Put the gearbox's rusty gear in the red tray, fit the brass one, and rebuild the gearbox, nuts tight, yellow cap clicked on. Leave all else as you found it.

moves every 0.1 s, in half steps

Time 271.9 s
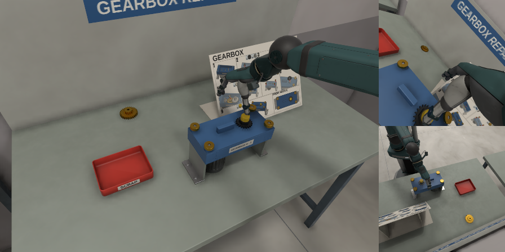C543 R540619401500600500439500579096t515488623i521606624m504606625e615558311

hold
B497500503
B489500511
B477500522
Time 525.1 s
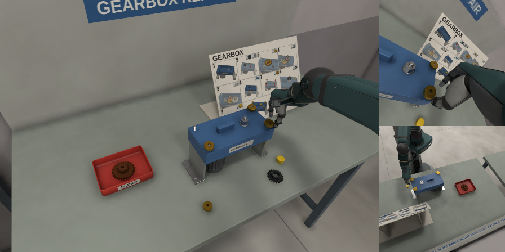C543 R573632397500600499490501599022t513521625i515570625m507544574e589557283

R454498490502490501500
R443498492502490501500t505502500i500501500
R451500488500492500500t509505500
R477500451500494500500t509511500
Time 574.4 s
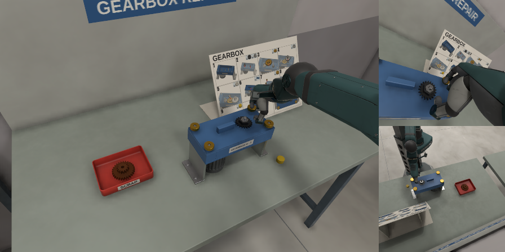C543 R556626394487599500496500600025t516519606i516575607m506543574e585556281

R591496479500502489500i500501500
R596508481500504489500
R593530484500504489500
R583554487500502489500
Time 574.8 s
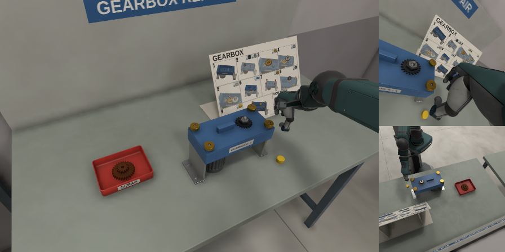C543 R575629390494600500498499600026t516518607i516575607m506543574e590554276

R569574490499502491500
R552588494
R536600496500502496500
R526604495
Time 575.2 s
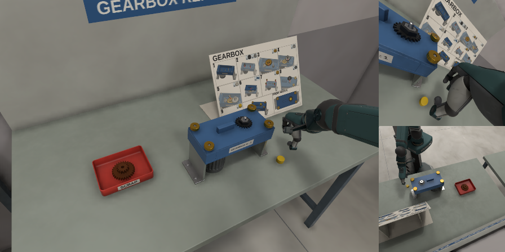C543 R587650388499600500500500600026t516518607i516575607m506543574e592555280

R517602496
R510590498
R503570497500500500500
R501544498
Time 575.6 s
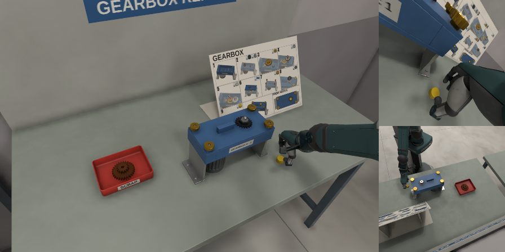C543 R589668388500600500500500600026t516518607i516575607m506543574e592559289

hold
hold
hold
R500500500
R500504500
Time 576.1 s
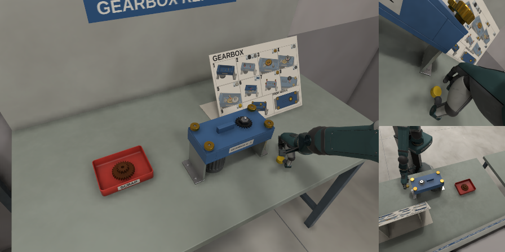C543 R589669388500600500500500600026t516518607i516575607m506543574e592560291

R500512500
R500520500
R499524502
R499520502
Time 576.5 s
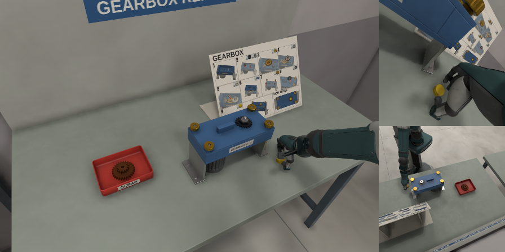C543 R589673388500600500500500600026t516518607i516575607m506543574e592562293

R500512500
hold
hold
Rt500505500i500496500
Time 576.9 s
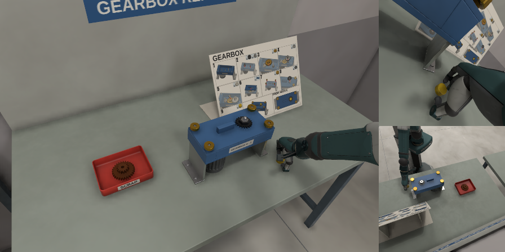C543 R589674388500600500500500600026t516518607i516575607m506543574e592562294

Ri501495500
hold
Ri501495501
Ri500495501
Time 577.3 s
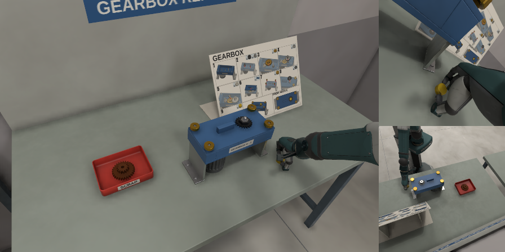C543 R589674388500600500500500600018t516523607i517570608m506543574e592562294

Rt501502500i500495500
Rt501503500i500494500
Rt501504500i501495500
Rt500501500i500499500
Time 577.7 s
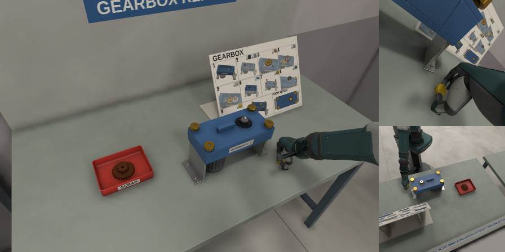C543 R589674388500600500500500600013t517526607i518564609m506543574e592562294

Rt500502499i501497498
Rt500505497i501494496m500500497
Rt501508497i502492496
Ri501492496m500500497
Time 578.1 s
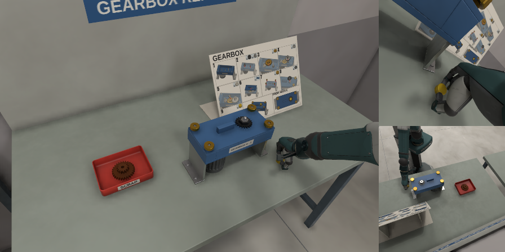C543 R589674388500600500500500600012t517527606i518564607m506544571e592562294

Rt500508497i501490496m500500497
Rm500500497
Rm500500497
hold
Ri502490496m500500497
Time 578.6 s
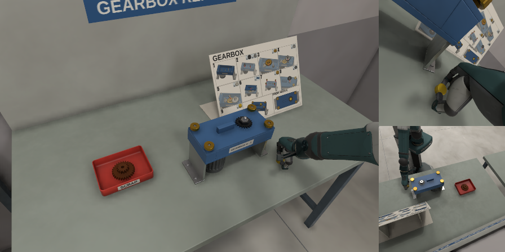C543 R589674388500600500500500600011t517528607i518564608m506544567e592562294

R500488500
R500472500m500500497
R498446499
R497424501
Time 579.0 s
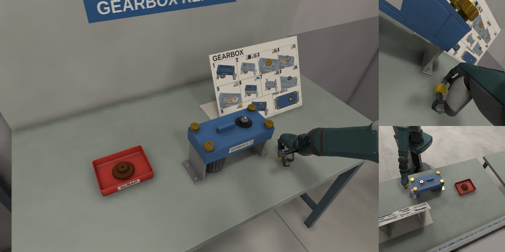C543 R589670388500600500500500600011t517528607i518564608m506544564e592560290

R495406502m500501499
R491398501498498499500
R486394503498496499500
R481394505500496500500
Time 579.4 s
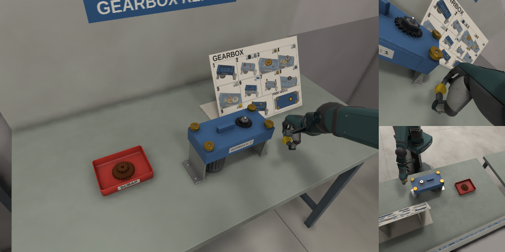C543 R587647388500600500499500600012t517528607i518564608m506545563e592555280

R472398506500494500500
R458404507500492500500
R441422512500488500500
R424444516500486500500
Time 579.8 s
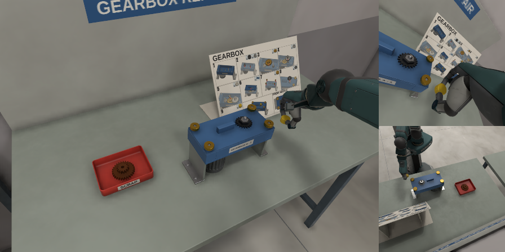C543 R580628390500600500494500600012t517528607i518564608m506545563e590553275

R410472519500484500500
R401492520500482500500
R404506519500482500500
R413514516500486500500
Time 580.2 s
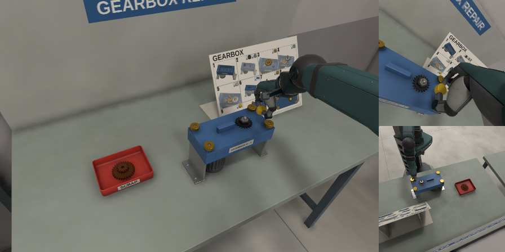C543 R559623394501600500479500598012t517528607i518564608m506545563e586556281

R442520509499492502500
R471524503500496500500
R487516499502498501500
hold
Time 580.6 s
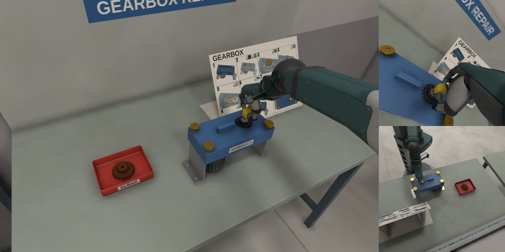C543 R551627396500600500475500597012t517528607i518564608m506545563e583557284

hold
hold
Rt501509496i501489495
R501502498t502512494i503485493
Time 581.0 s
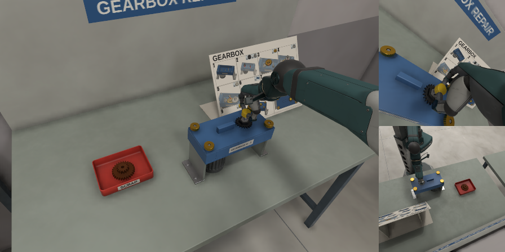C543 R551627395500600500475500597012t517528607i518564608m506545563e583557284

R503506499t502513494
R502508501
R500508500i501485492
R500506500i500485492
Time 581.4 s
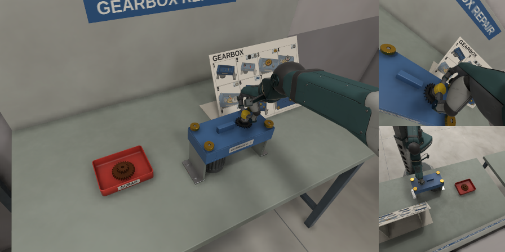C543 R551629395500600500475500597011t517528607i521564609m506545563e583557284

hold
R500502500
R499502497
R501502498
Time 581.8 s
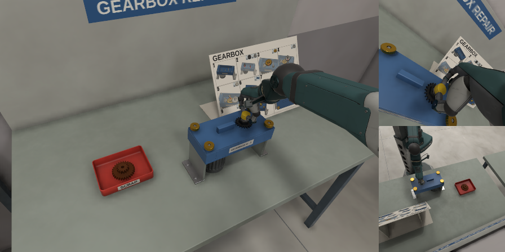C543 R551629395500600500475500597011t517528607i519564608m506545563e583557284

hold
R500504500
R500508500
R500510500
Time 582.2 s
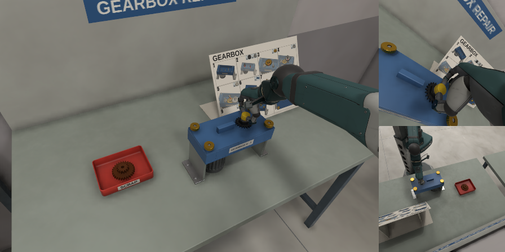C543 R551630395500600500475500597011t517528607i519564608m506545563e583558285

R500510500
R500510500
R500510500
R500512500
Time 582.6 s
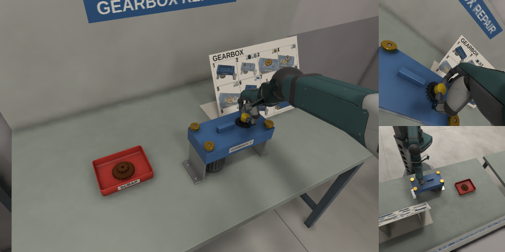C543 R551631395500600501475499597011t517528607i519564608m506545563e583558285

R500514500
R498514499
hold
hold
R499502502500500500500
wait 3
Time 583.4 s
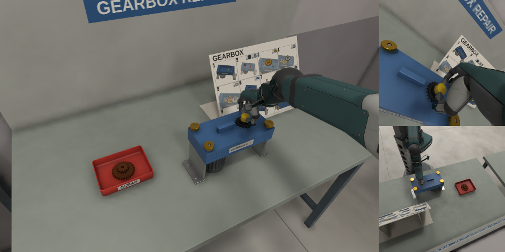C543 R551632395500600501475499597011t517528607i519564608m506545563e583558285

R500500500
hold
Rt503513494
hold
Rt502510496i501488495
Rt501504499i500496499
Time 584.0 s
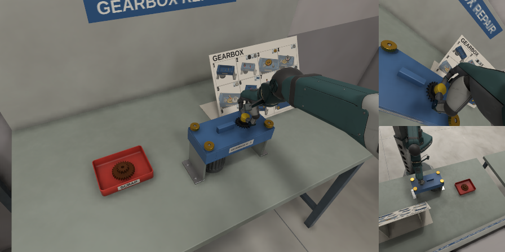C543 R551632395500600501475499597011t517528607i519564608m506545563e583558285

Rt500499500i500501500
Rt499496501i500503500
Rt499495500i500505500
Rt497489501i498512499m500499505
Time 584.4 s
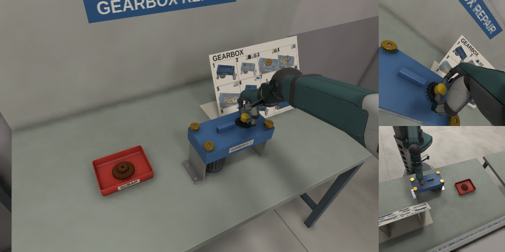C543 R551632395500600501475499597015t517525608i518566609m506545563e583558285

Rt499493499i498509499m500498507
Rt500497499m500499507
R500498500i499500500m500500506
R500486500498500499500m500501504
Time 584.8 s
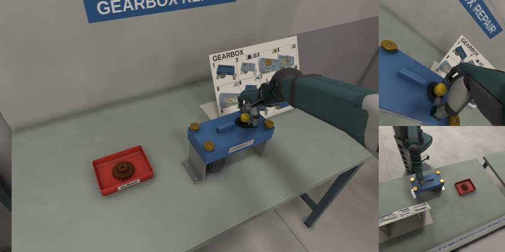C543 R551632395500600501475499597027t515518607i516576608m506543570e583558285

R502466496
R505436483m500500501
R509412467m500500501
R515406448
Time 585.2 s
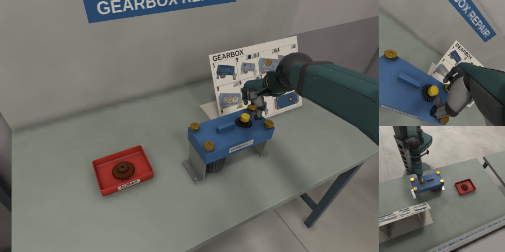C543 R552622393500600500475500597026t516518607i516575608m506543574e584555279

R520418435
R517442438
R513462453
R505484476
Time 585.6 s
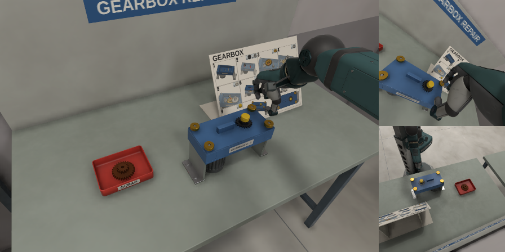C543 R556605379500600501475499597026t516518607i516575608m506544574e588551266

hold
R500500500
hold
hold
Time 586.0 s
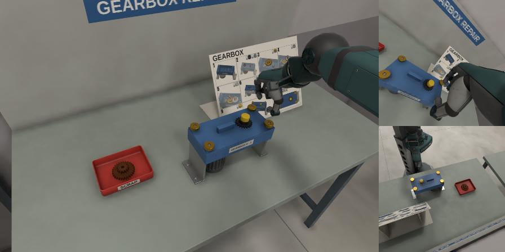C543 R556605378500600500475500597026t516518607i516575608m506544574e588551265

hold
hold
hold
hold
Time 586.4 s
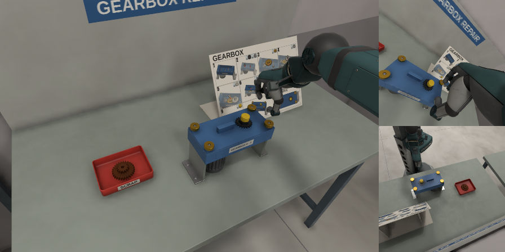C543 R556605378500600500475500597026t516518607i516575608m506544574e588551265

hold
hold
hold
hold
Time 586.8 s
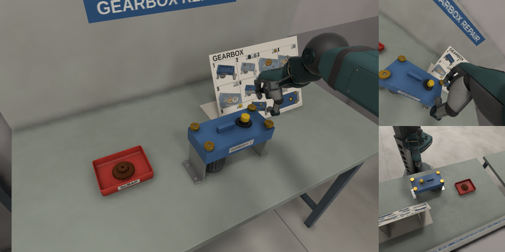C543 R556605378500600500475500597026t516518607i516575608m506544574e588551265

done
